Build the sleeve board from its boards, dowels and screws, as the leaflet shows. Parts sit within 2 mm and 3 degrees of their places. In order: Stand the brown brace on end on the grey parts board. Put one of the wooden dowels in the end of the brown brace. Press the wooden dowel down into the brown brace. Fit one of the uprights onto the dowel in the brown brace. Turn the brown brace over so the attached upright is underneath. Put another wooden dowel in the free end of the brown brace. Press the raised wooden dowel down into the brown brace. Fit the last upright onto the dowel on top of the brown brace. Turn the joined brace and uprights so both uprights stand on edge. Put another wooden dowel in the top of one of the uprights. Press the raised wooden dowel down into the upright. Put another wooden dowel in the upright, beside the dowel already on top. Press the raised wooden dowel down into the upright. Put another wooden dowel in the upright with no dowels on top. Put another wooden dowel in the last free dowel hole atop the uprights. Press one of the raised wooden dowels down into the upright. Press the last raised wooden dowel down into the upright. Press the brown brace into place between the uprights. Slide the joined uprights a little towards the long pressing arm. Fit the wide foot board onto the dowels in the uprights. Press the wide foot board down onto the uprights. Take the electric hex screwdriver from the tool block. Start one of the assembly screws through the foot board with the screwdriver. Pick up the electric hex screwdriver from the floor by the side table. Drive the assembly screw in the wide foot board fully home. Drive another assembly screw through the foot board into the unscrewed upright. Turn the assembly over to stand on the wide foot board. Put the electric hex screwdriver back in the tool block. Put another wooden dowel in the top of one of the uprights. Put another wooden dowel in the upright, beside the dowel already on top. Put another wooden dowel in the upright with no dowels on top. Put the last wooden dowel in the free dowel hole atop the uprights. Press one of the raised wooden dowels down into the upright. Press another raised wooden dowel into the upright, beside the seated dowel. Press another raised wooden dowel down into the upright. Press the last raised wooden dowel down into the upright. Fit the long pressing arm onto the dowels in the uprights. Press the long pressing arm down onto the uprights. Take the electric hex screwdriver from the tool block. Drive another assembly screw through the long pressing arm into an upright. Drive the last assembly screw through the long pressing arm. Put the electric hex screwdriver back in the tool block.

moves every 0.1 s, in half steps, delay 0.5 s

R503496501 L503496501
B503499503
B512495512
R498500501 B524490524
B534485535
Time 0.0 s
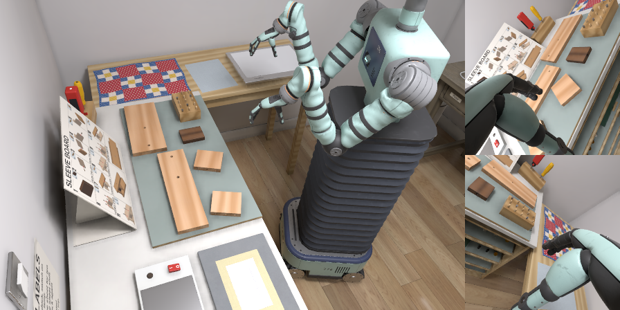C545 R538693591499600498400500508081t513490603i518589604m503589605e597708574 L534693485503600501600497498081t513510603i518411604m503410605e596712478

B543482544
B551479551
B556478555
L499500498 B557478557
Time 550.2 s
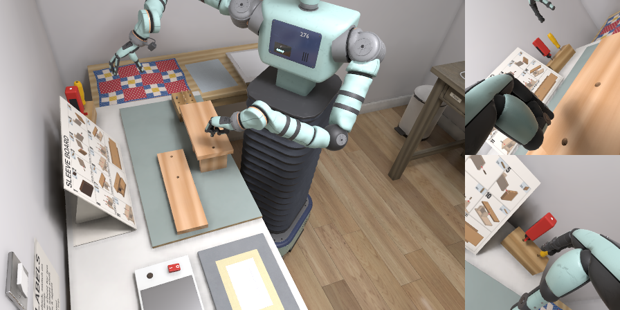C545 R409687539500600498402500481081t513490603i518585605m503589605e447627615 L489711484472595515595530490000t518463568i514460604m505463562e593704477

R501496506 L500498504 B500500502
hold
hold
R503496501i500502499m500498500
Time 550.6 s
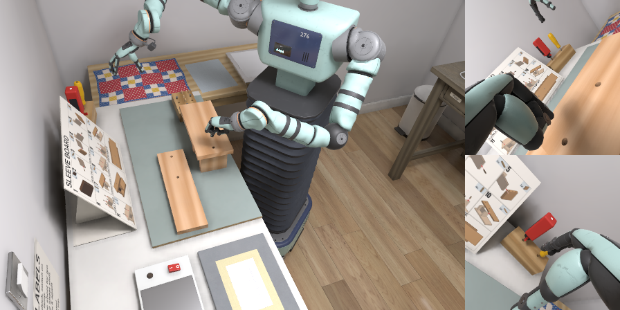C545 R409687539500600498402499480081t513490603i518585605m503589605e447625614 L490711484471595515595531490000t518463568i514460604m505463562e593704478

R499496498t500506501i500497500m500493500
R490496494t500511501i500498500m500494500
R477498493t500508501i500499499m500494500
R466500490t500506500m500494500
R454498485i500503498
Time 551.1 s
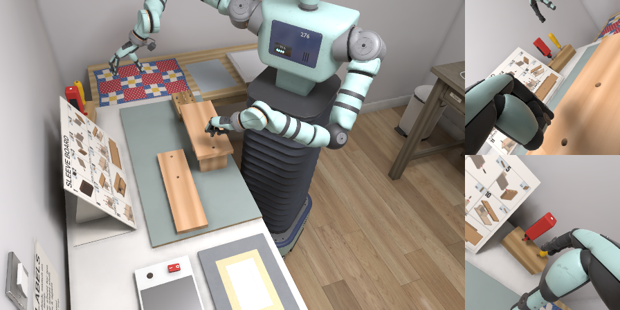C545 R409687539500600498402500481081t513490603i518585605m503589605e447625614 L489711484471595515595531490000t518463568i514460604m505463562e593704478

R444496484t499500500i500505498m500499500
R439498483t500513500i500498500m500496500
R436498482t500501500i500506498m500499500
R435498480t500499500i500504498
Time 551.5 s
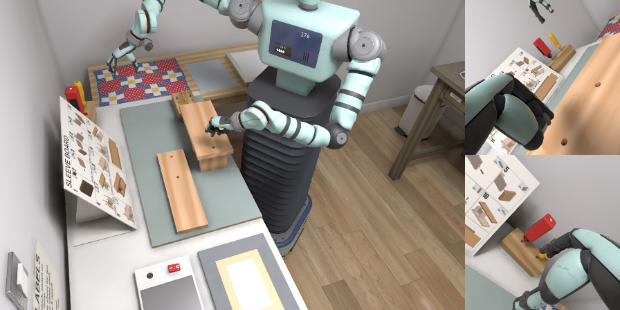C545 R405687538500600498402500481070t513499605i518579607m503582605e445627612 L490711484471595515595531490000t518463568i514460604m505463562e593704478

R436498477
R436498477
R435498480
R435502480
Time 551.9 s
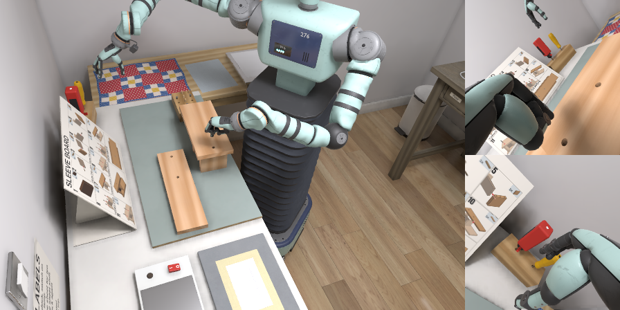C545 R389688533501600498402501481058t513506605i517577607m503577605e442633605 L489711484471595515595531490000t518463568i514460604m505463562e593704478

R439508480t501506500m500498500
R450508483t501524499i500492501m500492500
R462508487t503540493i500479501m500486499
R475504494t500493499i501503498m500503500
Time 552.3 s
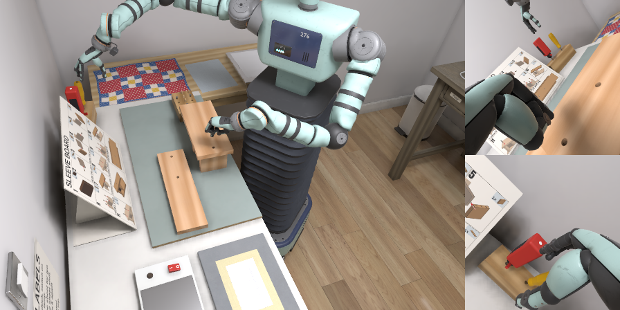C545 R376689529501600498402501481065t512501605i517579607m503578605e438640594 L489711484471595515595531490000t518463568i514460604m505463562e593704478

R486500496i501509497
Rt499473502
R503496501499498503500i500506497
hold
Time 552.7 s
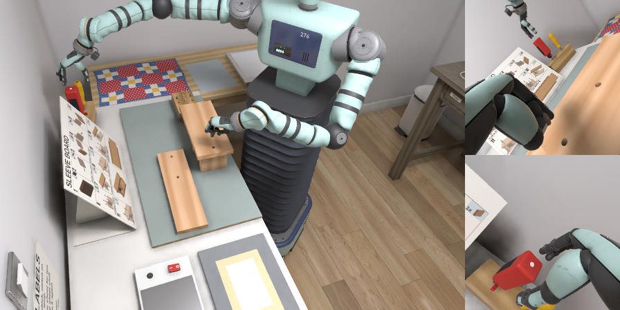C545 R362692524501600498402501481037t513520604i517569608m503571605e437646581 L489711484471595515595531490000t518463568i514460604m505463562e593704478

R504496500
hold
hold
R504494500
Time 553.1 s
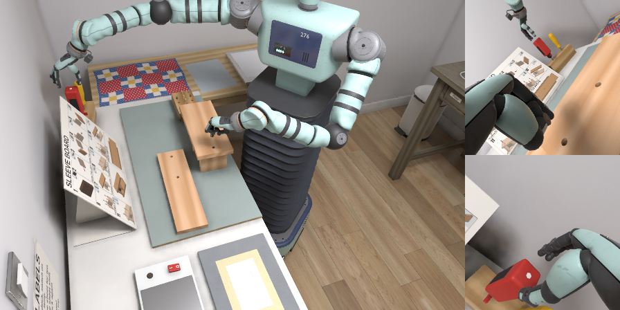C545 R360692524500600498402500480062t513503605i518576606m503578605e437647579 L490711484471595515595531490000t518463568i514460604m505463562e593704478

R506494499
R506494499
hold
hold
R503498501500502500500
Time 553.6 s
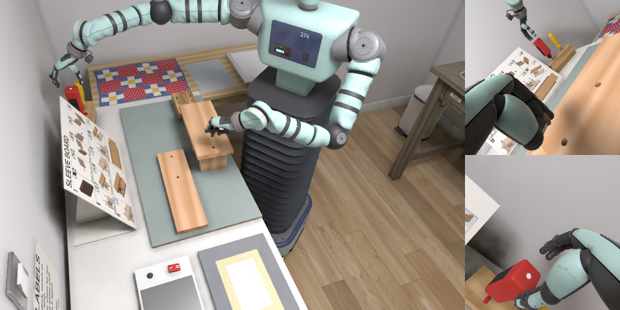C545 R360692523500600498402499480065t513500605i518578605m503578605e437647579 L489711484471595515595531490000t518463568i514460604m505463562e593704478

R501502502
R502510503500502500500
R502516503499504498500
R502522503
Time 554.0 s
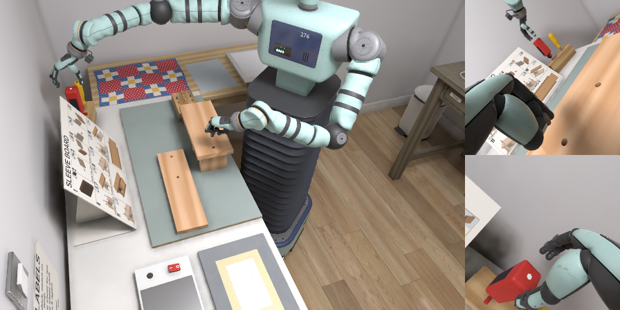C545 R360692523500600498402499480065t513500605i518578605m503578605e437647579 L489711484471595515595531490000t518463568i514460604m505463562e593704478

R502526503498502501500
R501530502498502501500
R503532501500502500500
R504530500
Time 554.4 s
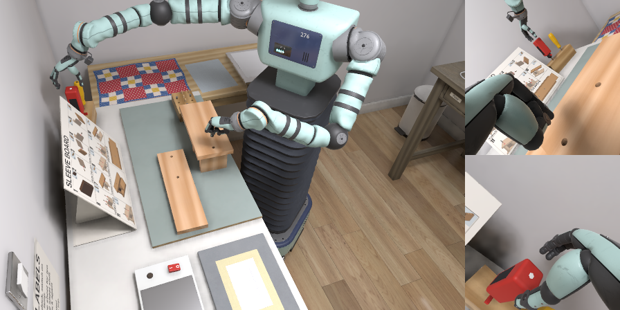C545 R360696523501600498402500482065t513500605i518578605m503578605e437648578 L489711484471595515595531490000t518463568i514460604m505463562e593704478

R504528500
R505524501
R504518502
R504510502
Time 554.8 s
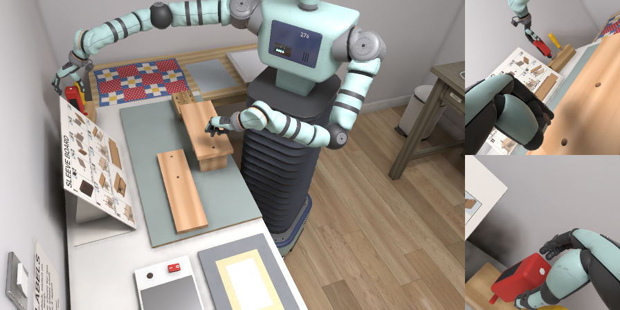C545 R359703524501600497401500484065t513500605i518578605m503578605e438652577 L489711484471595515595531490000t518463568i514460604m505463562e593704478

R504504500
hold
hold
hold
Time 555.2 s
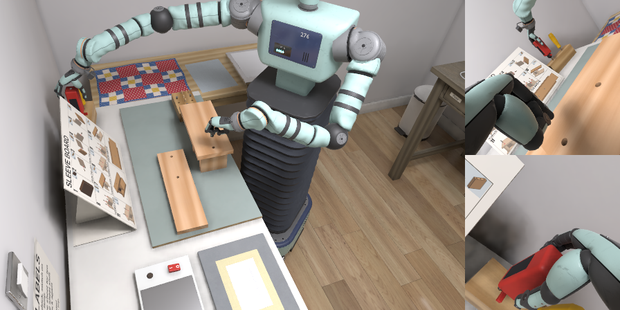C545 R360709524501600497401500484065t513500605i518578605m503578605e438655576 L489711484471595515595531490000t518463568i514460604m505463562e593704478

Rt500504500i500495500m500494501
hold
Rt500504500i500495500m500495500
Rt500504500i500495500m500495500
Rt500504500i500495500m500495500
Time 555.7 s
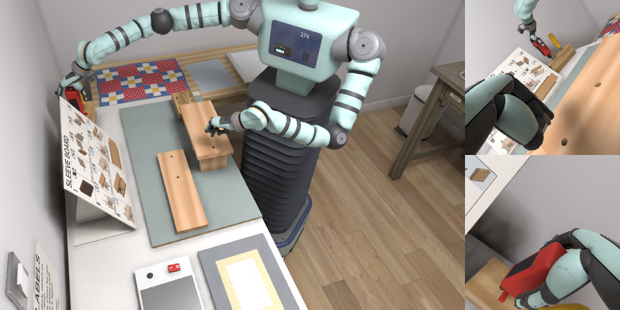C545 R360710523501600497401500484065t513500605i518578605m503578605e438655575 L489711484471595515595531490000t518463568i514460604m505463562e593704478

Rt500504500i500495500m500495500
Rt500504500i500495500m500495500
Rt500504500i500495500m500495500
Rt500504500i500495500m500495500
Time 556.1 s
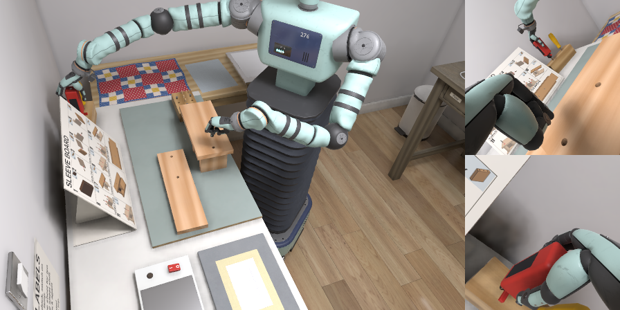C545 R360710523501600497401500484055t513505605i518572605m503572605e438655575 L489711484471595515595531490000t518463568i514460604m505463562e593704478

Rt500504500i500495500m500495500
Rt500504500i500495500m500495500
Rt499500500i500498500m500499500
Rt501520497i500489498m500494498
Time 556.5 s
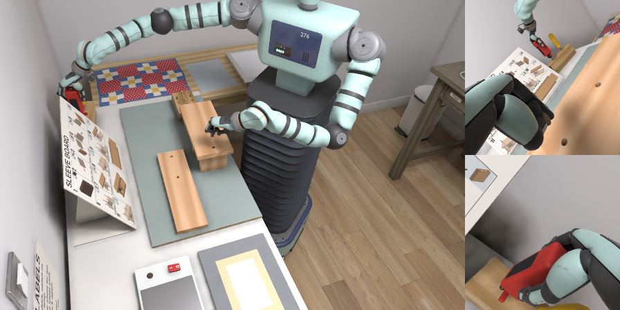C545 R360710523501600497401500484044t513509605i518566605m503566605e438655575 L489711484471595515595531490000t518463568i514460604m505463562e593704478

Rt503539487i499477492m500488495
Rt506551476i499468486m501482493
Rt506549476
Rt506549475i500466485m501480493
Rm500479492
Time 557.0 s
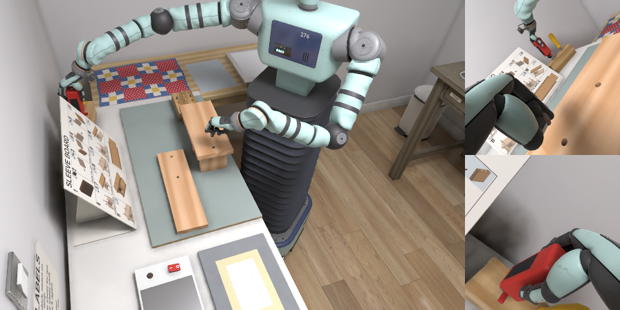C545 R360710523501600497401500484039t513511605i518562605m503562606e438655575 L489711484471595515595531490000t518463568i514460604m505463562e593704478

hold
hold
R504490502
R503484501
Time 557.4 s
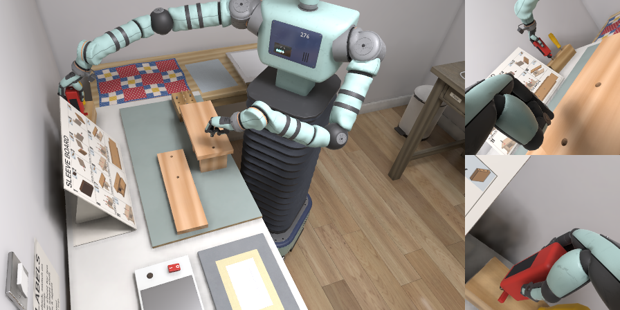C545 R360710523501600497401500484035t513514605i518561605m504562605e438655575 L489711484471595515595531490000t518463568i514460604m505463562e593704478

R504470500
R505456501
R505440504
R506434503
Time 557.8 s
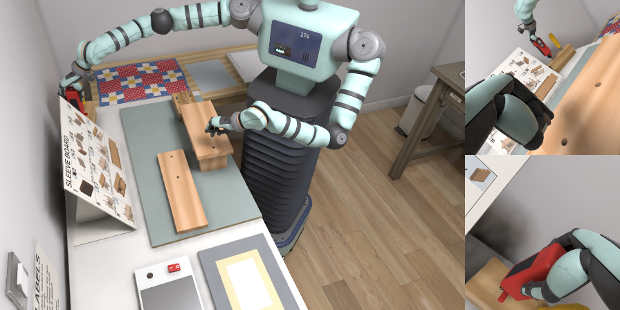C545 R360710523501600497401500484035t514514605i516561605m503561605e438655576 L489711484471595515595531490000t518463568i514460604m505463562e593704478

R504432502
R505432501e498468497
R515436503
R530444508
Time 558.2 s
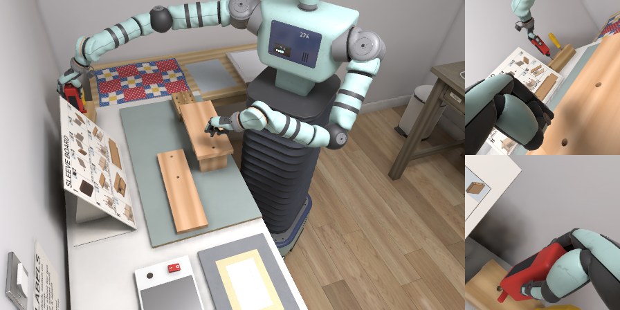C545 R359704523501600497401500484035t514514605i516561605m503561605e438652577 L489711484471595515595531490000t518463568i514460604m505463562e593704478

R546456515
R558468519t504549474m501480492
R562474519
R563476516
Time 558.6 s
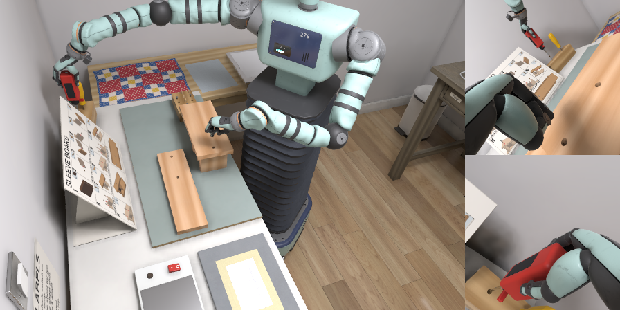C545 R361688524501600497401500484035t514514605i516561605m503561605e437645579 L489711484471595515595531490000t518463568i514460604m505463562e593704478

R565480515
R563484516501498497500
R563488516
R564492518500498500500
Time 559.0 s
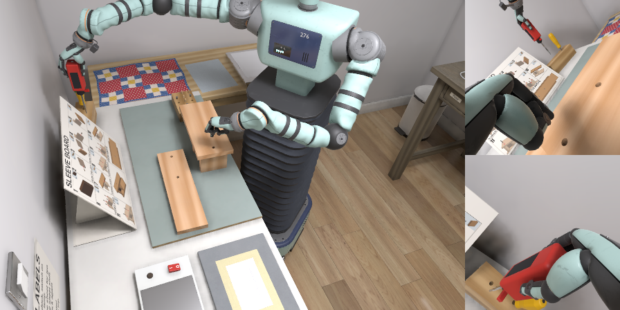C545 R370682527500600497401499484035t514514605i516561605m503561605e438639592 L489711484471595515595531490000t518463568i514460604m505463562e593704478

R563494521500498500500
R563496521501498497500
R564496518501496497500t503549474
R563494516
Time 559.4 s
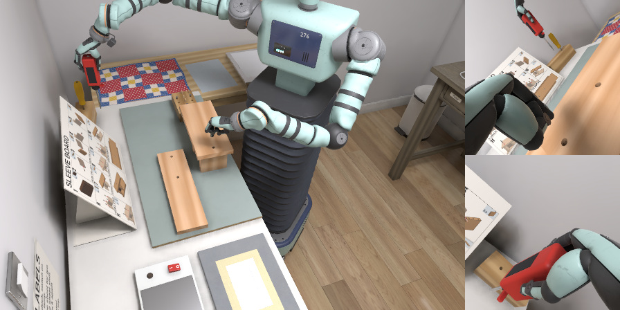C545 R383679530500600497401500483035t514514605i516561605m502561605e441633602 L489711484471595515595531490000t518463568i514460604m505463562e593704478

R561496517500498500500
R560496518
R553496515502498499500
R544496511
